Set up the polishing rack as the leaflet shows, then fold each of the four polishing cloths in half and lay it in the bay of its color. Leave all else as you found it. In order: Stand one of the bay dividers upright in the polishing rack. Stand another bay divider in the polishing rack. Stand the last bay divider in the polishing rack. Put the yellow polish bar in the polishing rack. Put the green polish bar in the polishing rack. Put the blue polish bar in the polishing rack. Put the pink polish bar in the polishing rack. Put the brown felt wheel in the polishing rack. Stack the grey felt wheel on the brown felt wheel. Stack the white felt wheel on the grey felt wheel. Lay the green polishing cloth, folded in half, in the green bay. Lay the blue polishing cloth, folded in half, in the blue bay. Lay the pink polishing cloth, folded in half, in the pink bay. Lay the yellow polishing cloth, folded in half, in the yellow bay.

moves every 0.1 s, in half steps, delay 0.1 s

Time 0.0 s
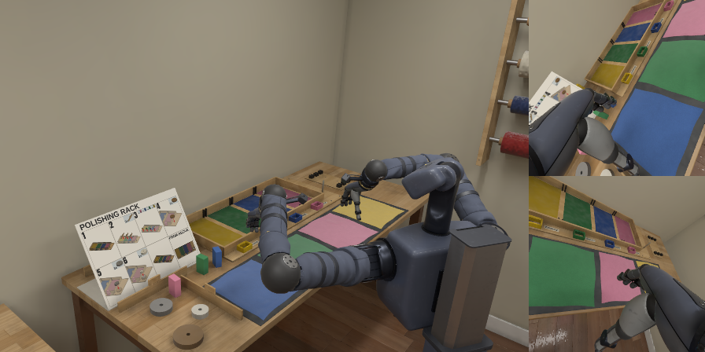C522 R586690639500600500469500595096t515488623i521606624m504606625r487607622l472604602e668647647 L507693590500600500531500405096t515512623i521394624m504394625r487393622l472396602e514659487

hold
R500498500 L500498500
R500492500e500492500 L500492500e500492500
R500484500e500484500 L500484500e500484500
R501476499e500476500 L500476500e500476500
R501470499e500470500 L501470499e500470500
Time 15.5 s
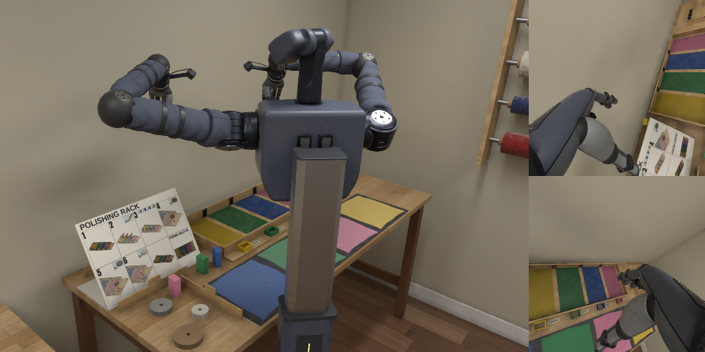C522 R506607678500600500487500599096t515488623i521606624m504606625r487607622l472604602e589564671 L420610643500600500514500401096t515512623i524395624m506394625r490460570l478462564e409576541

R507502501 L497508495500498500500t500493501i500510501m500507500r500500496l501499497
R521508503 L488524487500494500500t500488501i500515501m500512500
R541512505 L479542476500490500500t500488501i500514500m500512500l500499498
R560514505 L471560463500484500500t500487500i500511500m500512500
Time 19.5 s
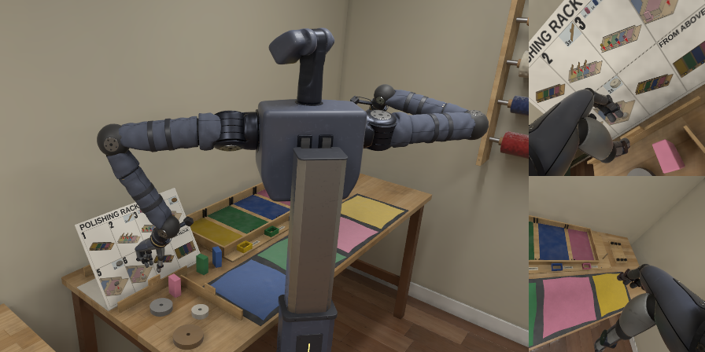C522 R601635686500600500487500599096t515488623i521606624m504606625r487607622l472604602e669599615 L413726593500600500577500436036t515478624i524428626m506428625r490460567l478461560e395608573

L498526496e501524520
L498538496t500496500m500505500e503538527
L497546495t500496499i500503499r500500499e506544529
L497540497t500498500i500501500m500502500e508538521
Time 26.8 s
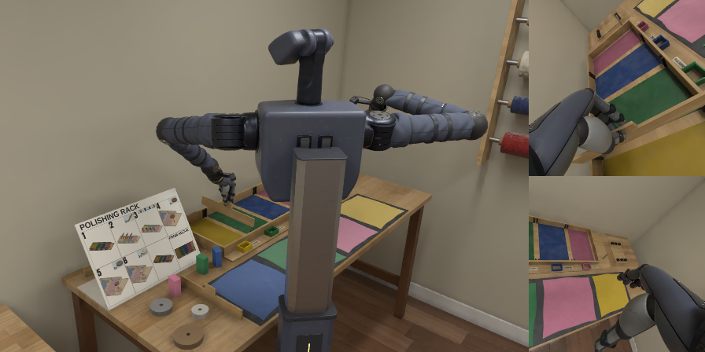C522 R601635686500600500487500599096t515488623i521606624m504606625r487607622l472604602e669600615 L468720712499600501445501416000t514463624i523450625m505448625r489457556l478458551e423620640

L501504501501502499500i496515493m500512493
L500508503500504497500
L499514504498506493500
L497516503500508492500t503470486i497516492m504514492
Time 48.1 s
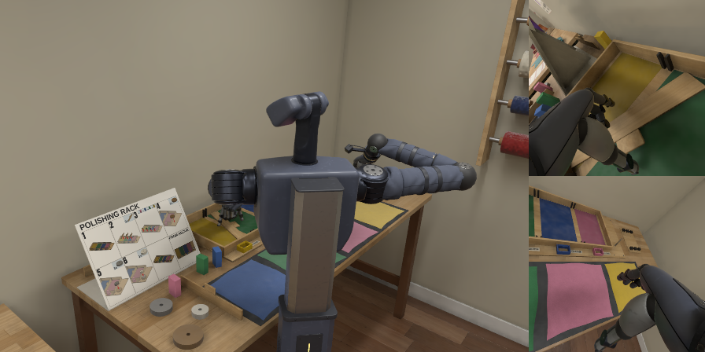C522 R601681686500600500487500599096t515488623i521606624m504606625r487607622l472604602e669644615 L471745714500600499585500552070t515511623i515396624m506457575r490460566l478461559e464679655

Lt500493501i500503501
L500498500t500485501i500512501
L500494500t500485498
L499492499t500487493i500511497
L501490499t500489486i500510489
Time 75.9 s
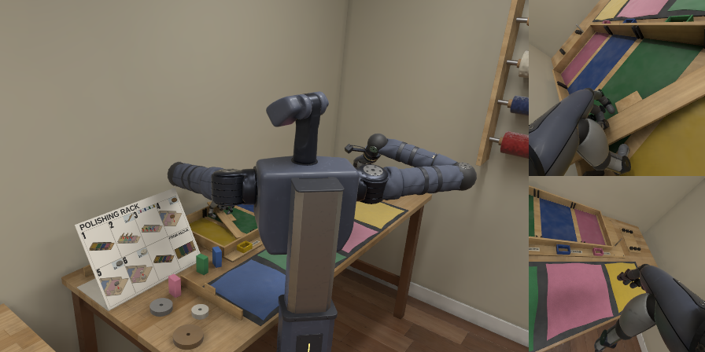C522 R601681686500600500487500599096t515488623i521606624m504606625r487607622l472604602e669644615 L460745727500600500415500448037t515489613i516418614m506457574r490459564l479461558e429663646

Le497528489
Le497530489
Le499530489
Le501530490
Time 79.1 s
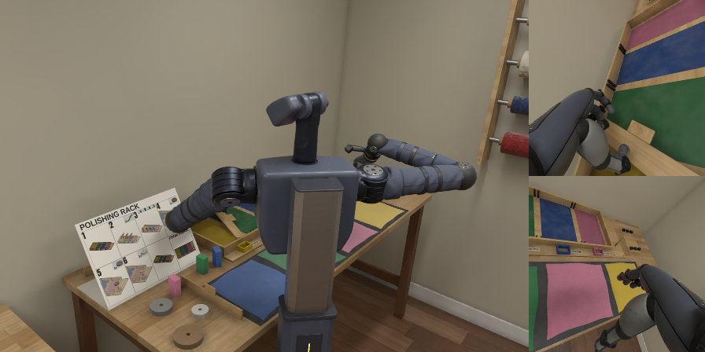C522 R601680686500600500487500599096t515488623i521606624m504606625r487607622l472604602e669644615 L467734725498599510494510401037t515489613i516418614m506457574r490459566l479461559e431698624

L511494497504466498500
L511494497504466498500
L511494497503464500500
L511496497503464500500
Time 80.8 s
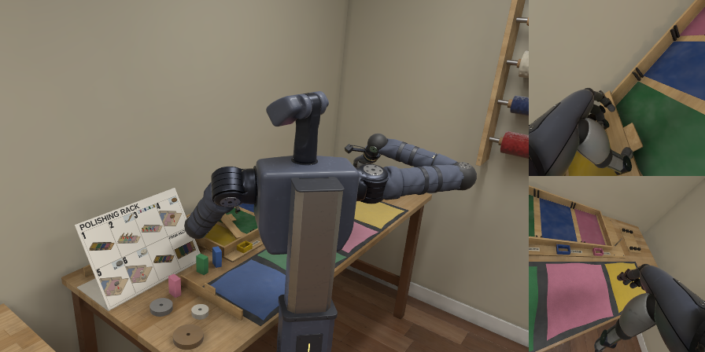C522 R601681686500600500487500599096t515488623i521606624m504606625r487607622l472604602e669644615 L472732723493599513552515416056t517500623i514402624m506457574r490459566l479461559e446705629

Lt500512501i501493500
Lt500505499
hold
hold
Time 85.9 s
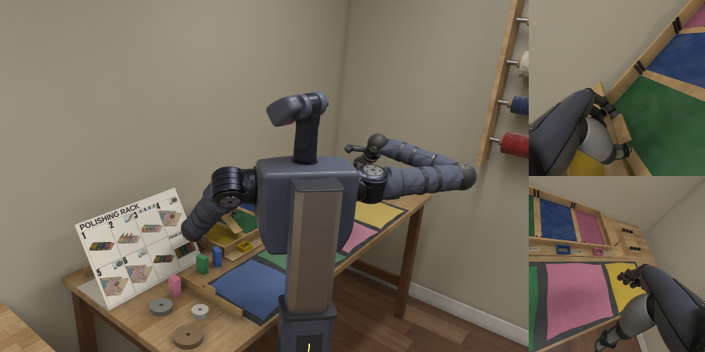C522 R601681686500600500487500599096t515488623i521606624m504606625r487607622l472604602e669644615 L469734720492599513551515415029t515484625i516425625m506455563r490457556l478458551e443706625

hold
hold
R500498500 L500498500
R500490500e500490500 L499488499e497486503
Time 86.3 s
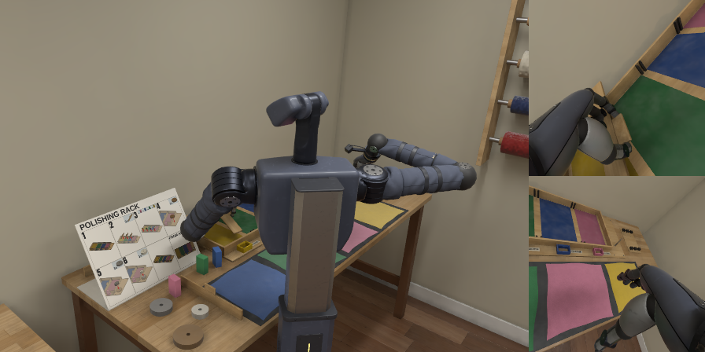C522 R601680686500600500487500599096t515488623i521606624m504606625r487607622l472604602e669644615 L469734719492599512551515415029t515484625i516425625m506455563r490457556l478458551e443706625

R500474500e500474500 L499472499e496470502
R499458499e500462500 L500458500e499460501
R500450497e500458500 L500452500e501458501
R501452499e500458500 L500450500e500458503
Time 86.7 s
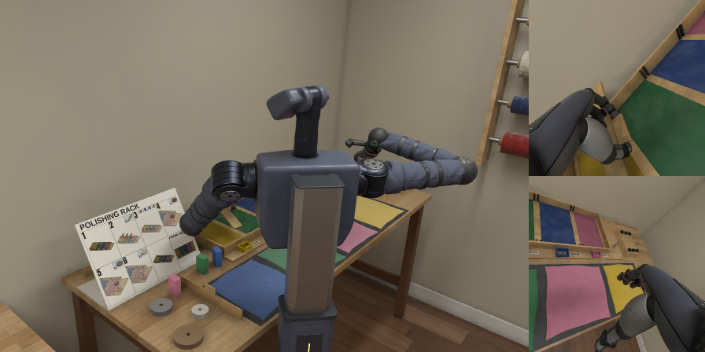C522 R601673686500600500487500599096t515488623i521606624m504606625r487607622l472604602e669639615 L469726719492599513551515415029t515484625i516425625m506455563r490457556l478458551e442701625

R500458500e500460500 L501458499e500460500
R499470501e500462500 L500470500e501462499
R500488500e501474499 Le501476496
hold
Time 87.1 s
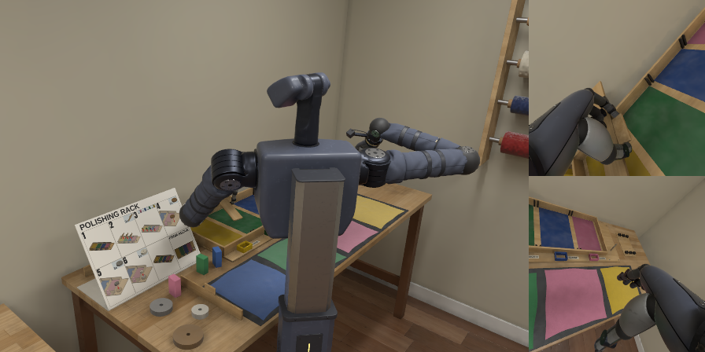C522 R601666686500600500486500599096t515488623i521606624m504606625r487607622l472604602e669629615 L469718720492599513551515415029t515484625i516425625m506455563r490457556l478458551e443691625

hold
R500498500 L500498500
hold
Lt502484497i501514497
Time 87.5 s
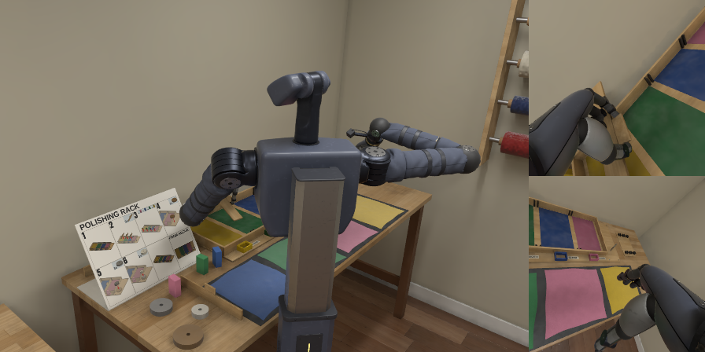C522 R601666686500600500487500599096t515488623i521606624m504606625r487607622l472604602e669629615 L469719719492599512551515415029t515484625i516425625m506455563r490457556l478458551e443691625

L501494501504498496500
L506490503508498491500
L509486505512498484500
L510484507514498478500
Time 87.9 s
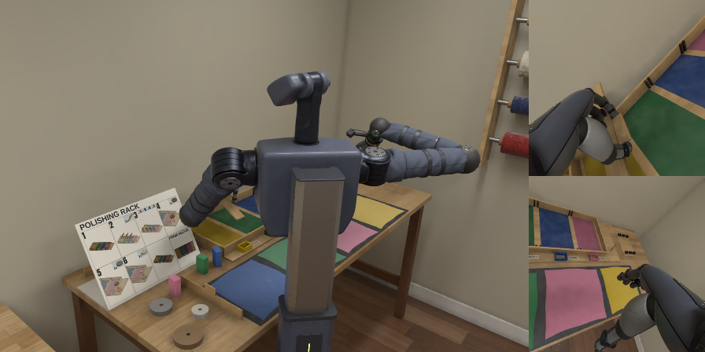C522 R601666686500600500487500599096t515488623i521606624m504606625r487607622l472604602e669629615 L471717721499598518553516417029t516484624i515424625m506455563r490457556l478458551e443692624

L512486508516496476500
L513486509519496476500
L513486512519496476500
L515488513517498478500
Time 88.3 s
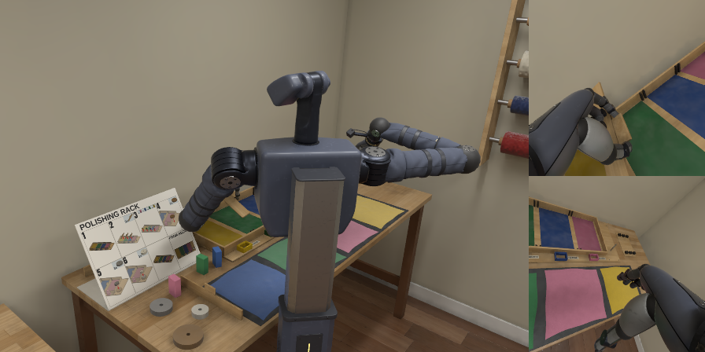C522 R601665686500600500486500599096t515488623i521606624m504606625r487607622l472604602e669629615 L474714723514595529558516420029t516484624i515424625m506455563r490457556l478458551e443694621

L516490512516498476500
L515492513516496476500
L515494513517496478500
L515496513519496476500t500485498e508512485
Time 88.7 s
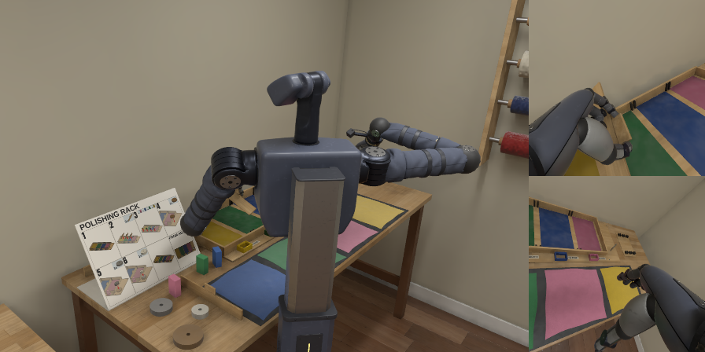C522 R601665686500600500487500599096t515488623i521606624m504606625r487607622l472604602e669629615 L478712726529586541563515424029t516484624i515424625m506455563r490457556l478458551e445697618

L516498515517498475500
L515496516517498478500
L516496515517496478500
L518500516516496476500
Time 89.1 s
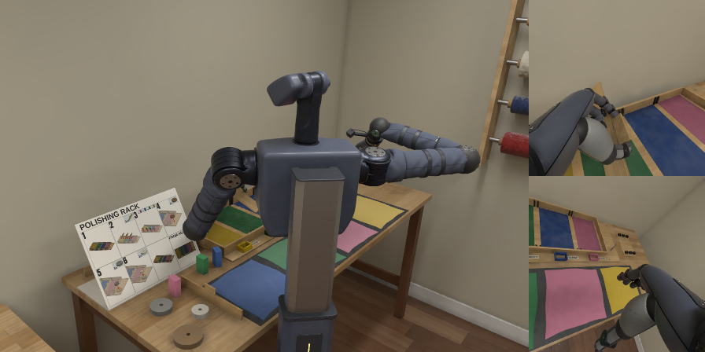C522 R601665686500600500487500599096t515488623i521606624m504606625r487607622l472604602e669629615 L482710730543574553567514427029t515484624i515424625m506455563r490457556l478458551e447699615

L515498516517496475500
L514500515519496476500
L512500516517496478500
L515502516516498476500
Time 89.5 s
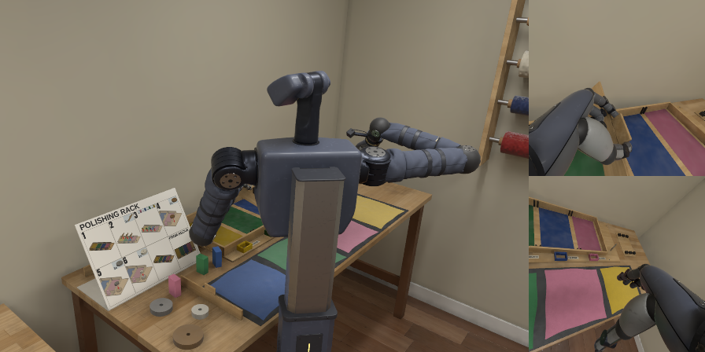C522 R601665686500600500487500599096t515488623i521606624m504606625r487607622l472604602e669629615 L485710734553557563571510430029t515484624i515424625m506455563r490457556l478458551e453703612

L515502516517498478500
L514506518517496478500
L517510517517496475500
L517512517517496475500
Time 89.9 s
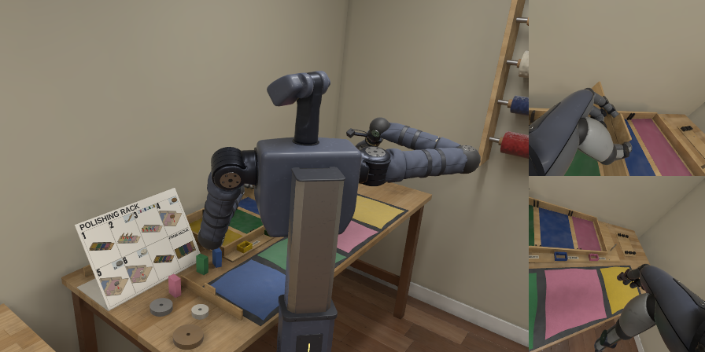C522 R601665686500600500487500599096t515488623i521606624m504606625r487607622l472604602e669629615 L490710739561536571574505433029t515484624i515424625m506455563r490457556l478458551e463706611

L516514515517496478500
L515518513516496479500
L515532513515496481500
L516544515512498484500
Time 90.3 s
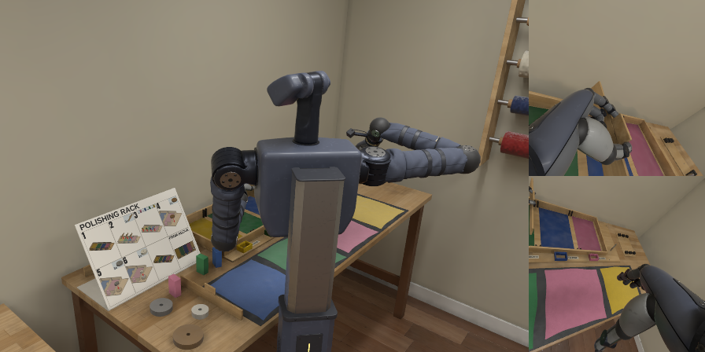C522 R601665686500600500487500599096t515488623i521606624m504606625r487607622l472604602e669629615 L493714743563516575576501436029t515484624i515424625m506455563r490457556l478458551e475707611

L513548512505498491500
L506544508
L501526501
hold
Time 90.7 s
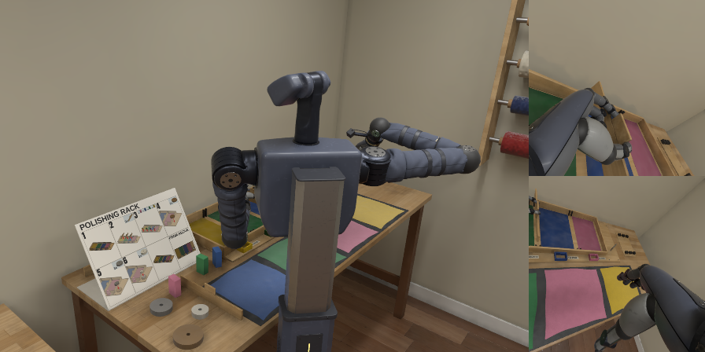C522 R601666686500600500487500599096t515488623i521606624m504606625r487607622l472604602e669629615 L495723745563512576577500436029t515484624i515425625m506455563r490457556l478458551e481706614

hold
L500500500
hold
L501502501501500499500
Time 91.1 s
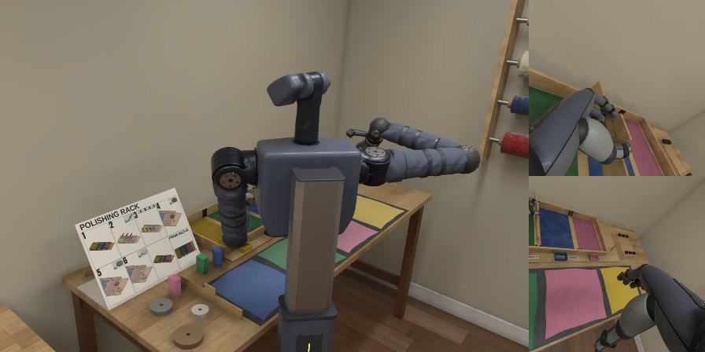C522 R601665686500600500486500599096t515488623i521606624m504606625r487607622l472604602e669629615 L495723745563512576577499436029t515484624i515425625m506455563r490457556l478458551e481706614

L500504500
L499508499504500498500
L500510497505500497500
L501512496505502497500
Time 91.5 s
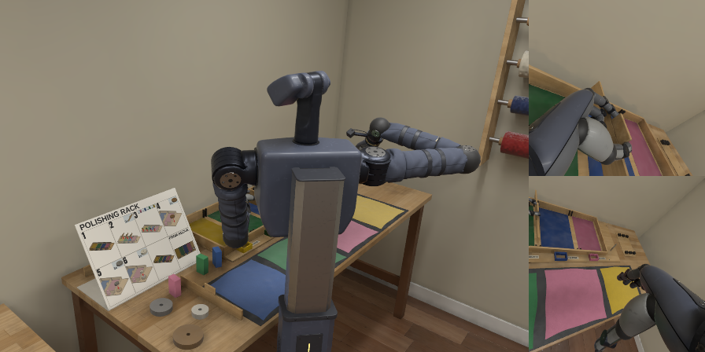C522 R601665686500600500487500599096t515488623i521606624m504606625r487607622l472604602e669629615 L495725745564510577577500436029t515484624i515425625m506455563r490457556l478458551e482706615

L500510497505500497500
L499510499504500496500
L500506500503500497500
hold
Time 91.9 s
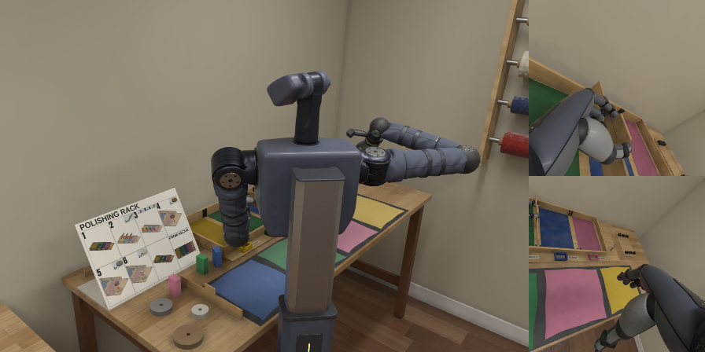C522 R601666686500600500487500599096t515488623i521606624m504606625r487607622l472604602e669629615 L495727744564505577577500436029t515484624i515425625m506455563r490457556l478458551e482705616

L500502500
hold
hold
hold
L501502501
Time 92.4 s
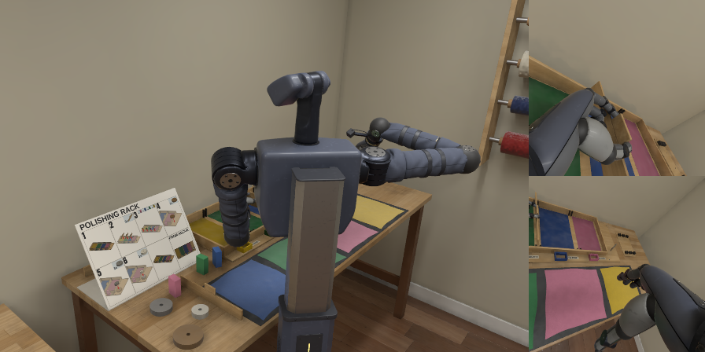C522 R601665686500600500487500599096t515488623i521606624m504606625r487607622l472604602e669629615 L495727744564505577577500436029t515484624i515425625m506455563r490457556l478458551e482705616

L503504503e492498506
L503506503e491498508
L500508503e496498507
L500510500
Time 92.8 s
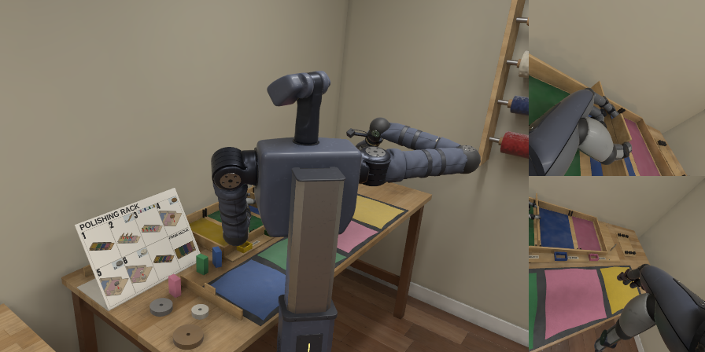C522 R601666686500600500487500599096t515488623i521606624m504606625r487607622l472604602e669629615 L496728745564505577577500436029t515484624i515425625m506455563r490457556l478458551e481705617

L501510499
L501510499
L500508500
L499510501
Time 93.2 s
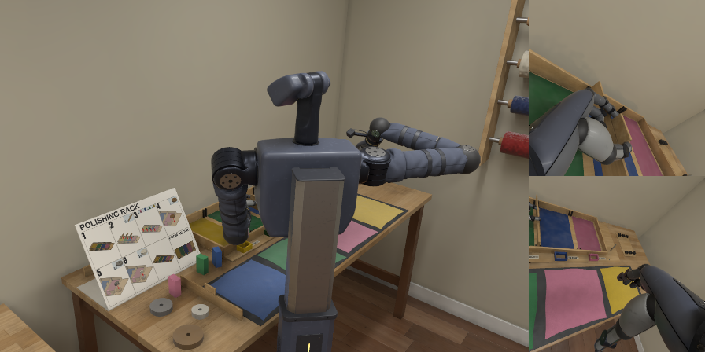C522 R601665686500600500487500599096t515488623i521606624m504606625r487607622l472604602e669629615 L496730745564505577577500436029t515484624i515425625m506455563r490457556l478458551e482704618

L499510501e489496509
Le489498506
hold
hold
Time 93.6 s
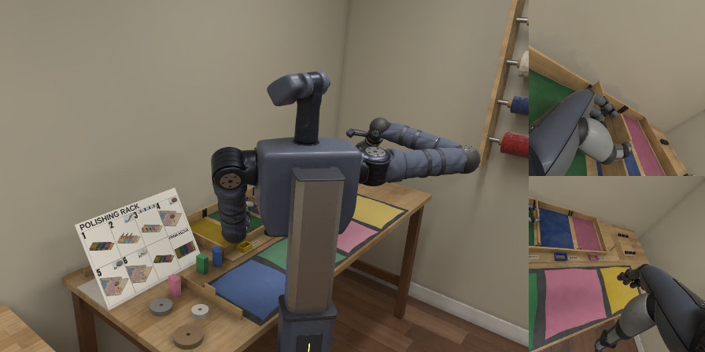C522 R601665686500600500486500599096t515488623i521606624m504606625r487607622l472604602e669629615 L496732745564505577577500436029t515484624i515424625m506455563r490457556l478458551e480704619

Lt500488498i501511498
Lt500496500i500504500
Lt500501500i500499500
Lt500502500i500498500
Lt500503500i500497500
L500500500t500504500i500496500
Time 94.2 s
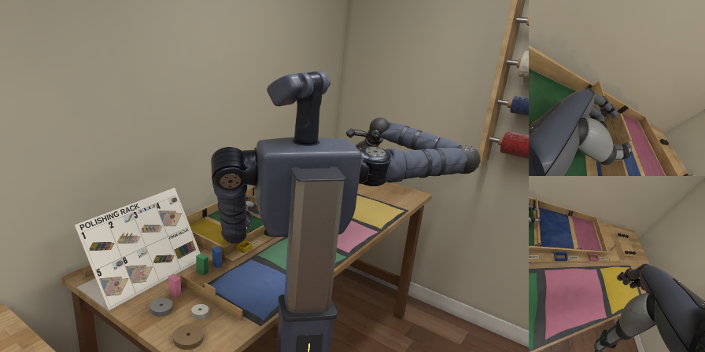C522 R601665686500600500487500599096t515488623i521606624m504606625r487607622l472604602e669629615 L496732745564505577577500436032t515486624i515422625m506455563r490457556l478458551e480704619

Lt500508500i500492500m500501505r500500503l501502502
Lt500506500m500500506r500501504l500501503
Lm500500506r500502507l501502505
Li500498500m500500506l500501503
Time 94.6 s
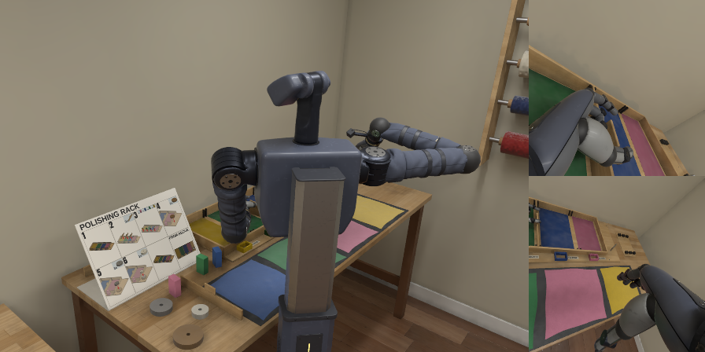C522 R601665686500600500487500599096t515488623i521606624m504606625r487607622l472604602e669629615 L496732745564505577577500436043t515493624i515415625m506456568r490458559l478459553e480703619

Lm500501505r500500503l501502503
Lr500500502l500501503
Lm500500502r500500502
hold
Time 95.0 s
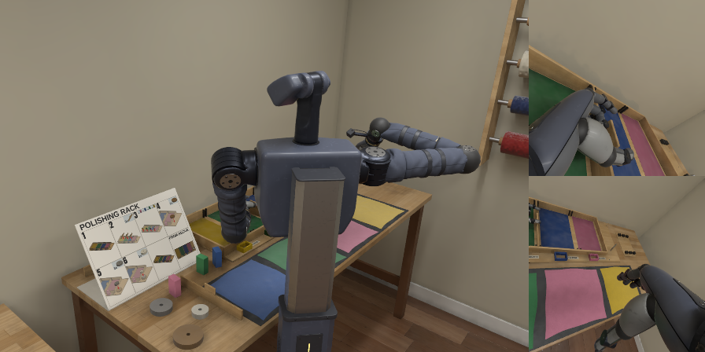C522 R601665686500600500487500599096t515488623i521606624m504606625r487607622l472604602e669629615 L496732745564505577577500436043t515494624i515414625m506457573r490459563l479461557e480703619

Lr500500502l500500501
Lr500501501l500500501
R500492500 L499494499e500494500
R500480500e500482500 L499482499e500482500
R499468499e500468500 L500468500e499468501
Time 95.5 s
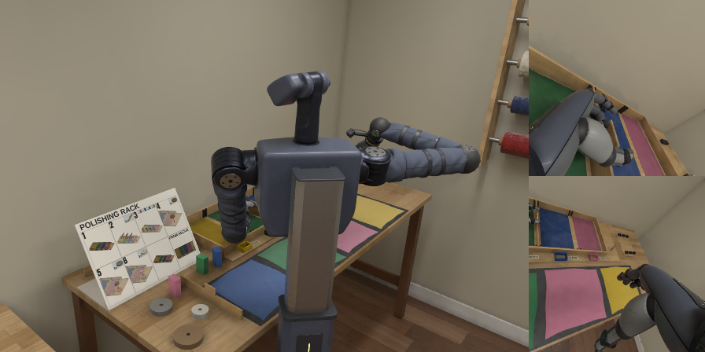C522 R601665686500600500487500599096t515488623i521606624m504606625r487607622l472604602e669628615 L496732745564505577577500436044t515494624i515414625m506456574r490460566l479461559e480703619

R499460499e500460500 L500458500e500462500
R500448500e500458503 L500448500e500462494
R500450500e499460501 L500450497e500462494
R499456499e500458500 L499454499e500460497
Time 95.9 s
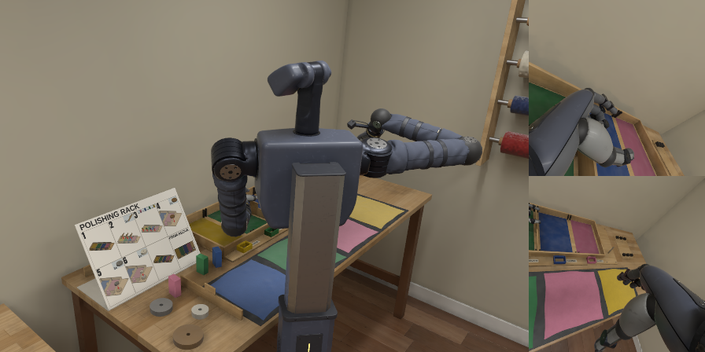C522 R601654686500600500487500599096t515488623i521606624m504606625r487607622l472604602e669618615 L496721745564505577577500436044t515494624i515413625m506456574r490460566l479461559e480693618

R500460500e500458500 L500458500e500458500
R500458500e500458500 L500460500e500458503
R500460500e500458500 L500460500e500458503
R500460500e500458500 L500460500e500458503
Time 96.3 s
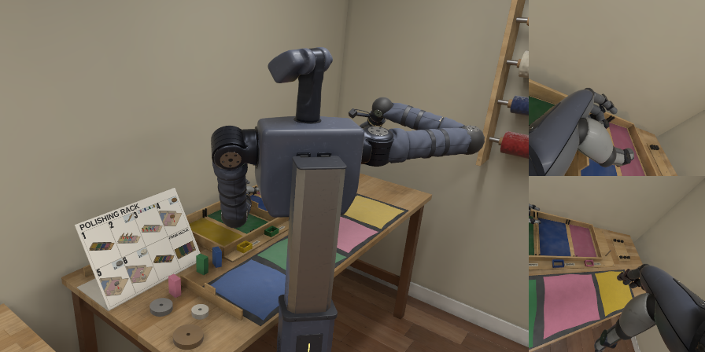C522 R601645686500600500486500599096t515488623i521606624m504606625r487607622l472604602e669608615 L496711745564505577577500436044t515494624i515413625m506456574r490460566l479461559e480684618

R500458500e500458500 L500458500e499458501
R499458499e500458500 L500458500e500458500
R499458499e500458500 L500458500e500458500
R500460500e500458500 L500460500e500458500
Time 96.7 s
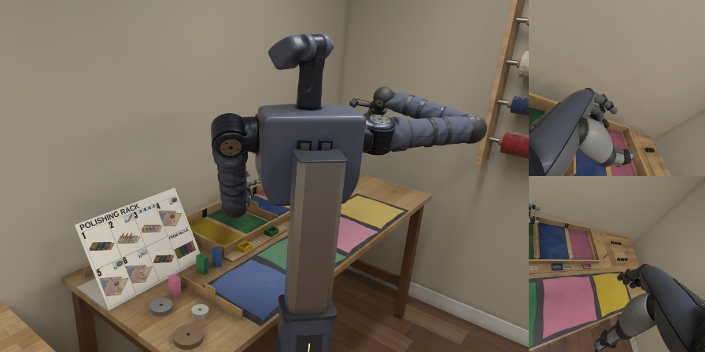C522 R601637686500600500487500599096t515488623i521606624m504606625r487607622l472604602e669601615 L496703745564505577577500436044t515494624i515413625m506456574r490460566l479461559e480677618

R500464500e501460499 L500462500e500458503
R500470500e500462497 L500470500e500456506
R500484500e500474497 L500482500e500470506
R500494500 Le500490503
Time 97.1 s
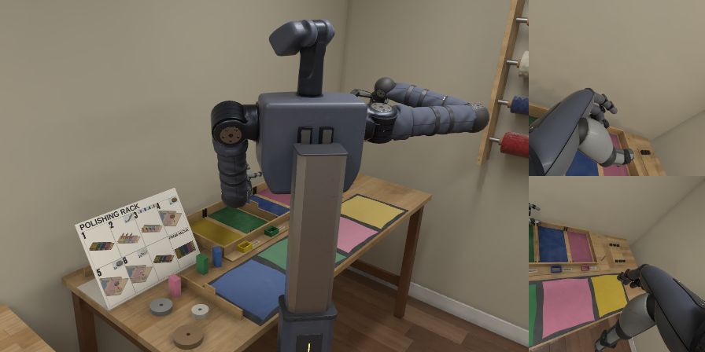C522 R601629686500600500487500599096t515488623i521606624m504606625r487607622l472604602e669592615 L496695745564505577577500436044t515494624i515413625m506456574r490460566l479461559e480667619

hold
hold
hold
hold
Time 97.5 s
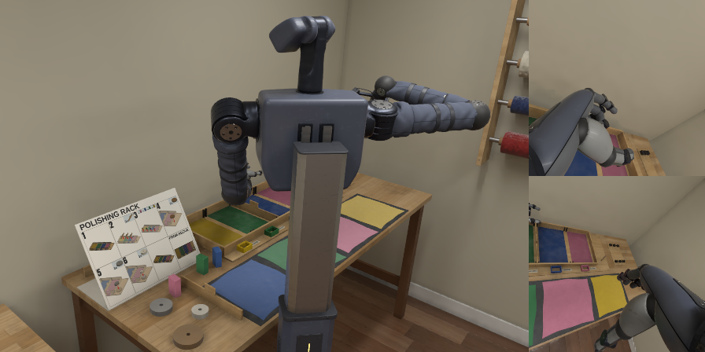C522 R601628686500600500487500599096t515488623i521606624m504606625r487607622l472604602e669591615 L496695745564505577577500436044t515494624i515413625m506456574r490460566l479461559e480666619

L487494491495502503500t500493500i500508500
L472486480486504506500t500489500i500512500
L453482469479506511500t500489500i500512500
L440482462475506513500t500490500i500511500
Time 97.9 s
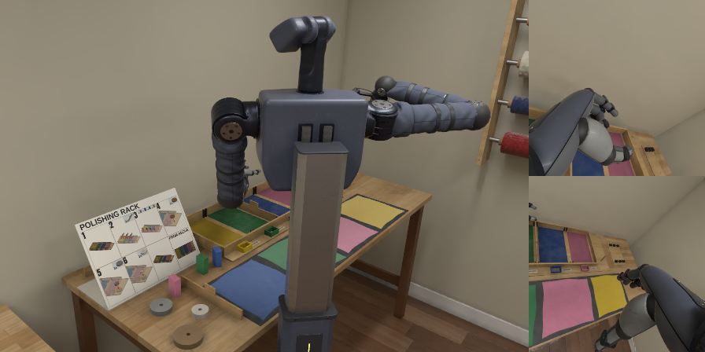C522 R601628686500600500487500599096t515488623i521606624m504606625r487607622l472604602e669591615 L492693742565513575576498435032t515486624i515422625m506456574r490460566l479461559e477668615

L437486460472508513500t500491500i500505500
L437492462471508514500t500501500i500501500
L436498464470508516500t501497499i501506499m500500499r500500499e407482478
L437498465471508514500t500498500i500502500m500500501r500499500e410474484
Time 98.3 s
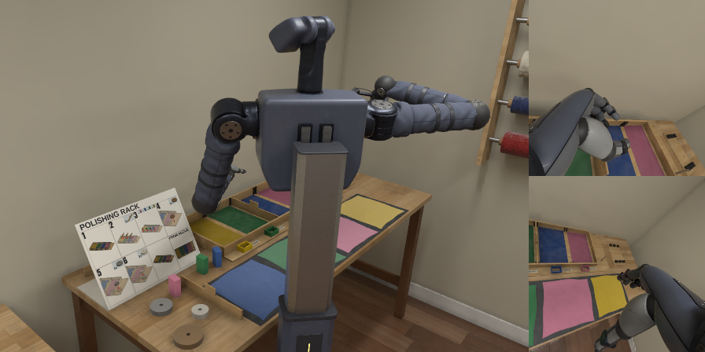C522 R600628686500600500486500599096t515488623i521606624m504606625r487607622l472604602e669591615 L476692732566538565572491432022t515480624i515429625m506457574r490460566l479461559e452668604

L437496465471508514500t500495499i500504499m500500499
L434498465473508516500t501491499i501507499m500500498r500499498l500499498
L437502462473508516500t500499500i500501500m500499500r500500501l501500500
L438506461471508514500t500495499i500505499m500500499r500500499l500500499
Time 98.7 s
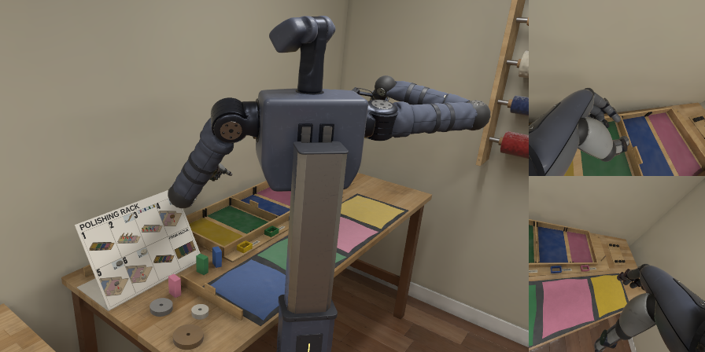C522 R601628686500600500487500599096t515488623i521606624m504606625r487607622l472604602e669591615 L463692724564556553570485431012t515473624i516435624m506457572r490459565l478461558e438662603

L438506464470508516500t499503501i499495501m500500502r500501501l500500501
L439504467470508516500l500500501
L439502467471508514500
L437502465471508514500t500502500e453454504
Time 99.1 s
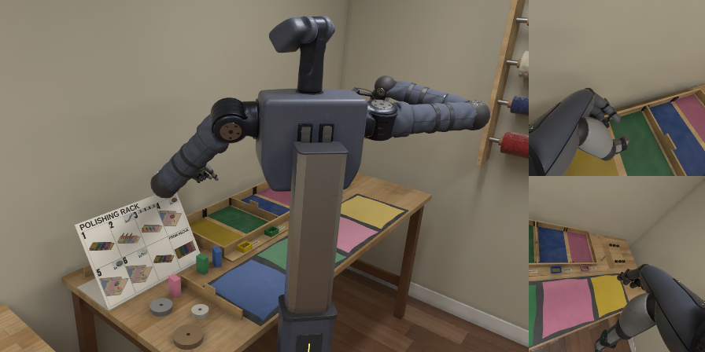C522 R601628686500600500487500599096t515488623i521606624m504606625r487607622l472604602e669591615 L448694714558575532569476431016t515475624i515431625m506457574r490460566l479461560e422651602

L437506465471508514500
L438508464471508514500
L441512461470508516500
L441514458470508516500
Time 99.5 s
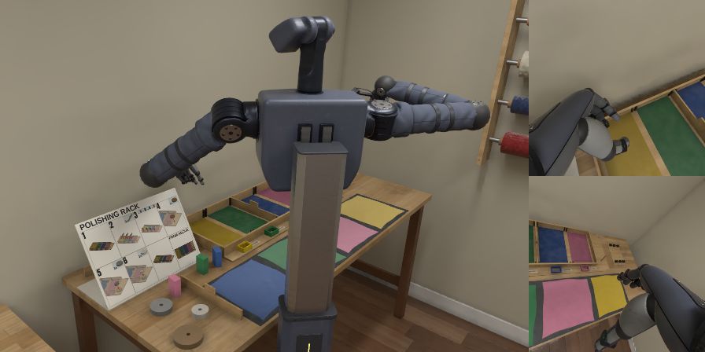C522 R601628686500600500487500599096t515488623i521606624m504606625r487607622l472604602e669591615 L436696706552584514568469433017t515476624i515431625m506456574r490460566l479461560e416644603

L441516458471506514500
L441518458471506514500
L444518458471508514500
L444518458471508514500
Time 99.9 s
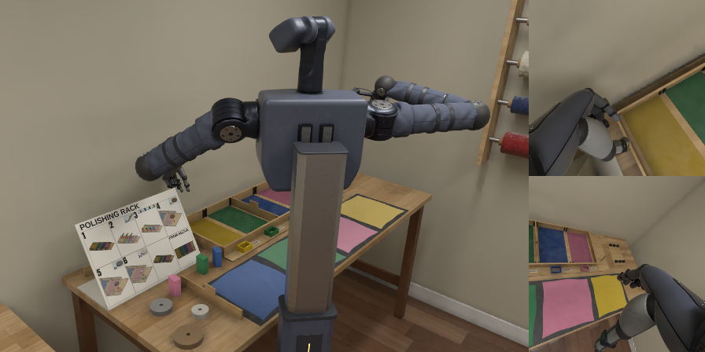C522 R601628686500600500487500599096t515488623i521606624m504606625r487607622l472604602e669591615 L421701695541591488568461438017t515476624i515431625m506456574r490460566l479461560e412638604

L445520456474506514500
L445522454479504511500
L439522445489504506500
L431522436
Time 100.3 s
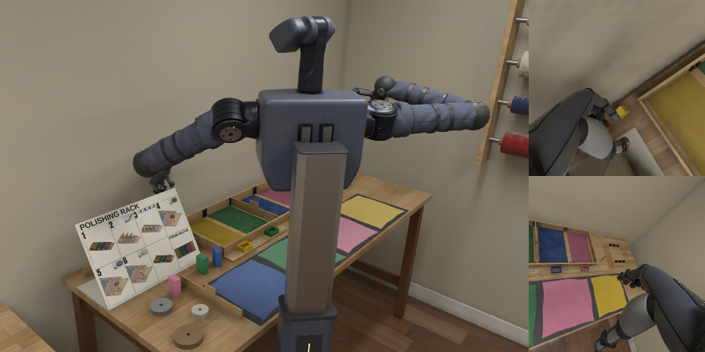C522 R601628686500600500487500599096t515488623i521606624m504606625r487607622l472604602e669591615 L409705685533590474569457441017t515476624i515431625m506456574r490460566l479461560e411636604

L434526430
L437530430
L437532433
L438534437e484478464
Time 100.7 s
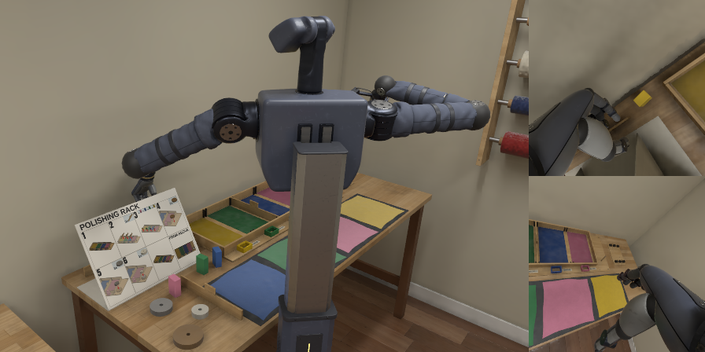C522 R600628686500600500486500599096t515488623i521606624m504606625r487607622l472604602e669591615 L395711670533591473569458441017t515476624i515431625m506456574r490460566l479461560e406633593

L441534437
L441534437
L440536433
L438534434
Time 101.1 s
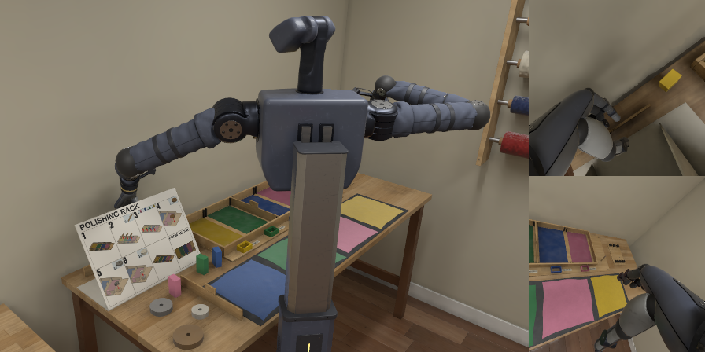C522 R601628686500600500486500599096t515488623i521606624m504606625r487607622l472604602e669591615 L381719655533590473569457441017t515476624i515431625m506456574r490460566l479461560e403629585

L452528446
L468520461
L483510480
hold
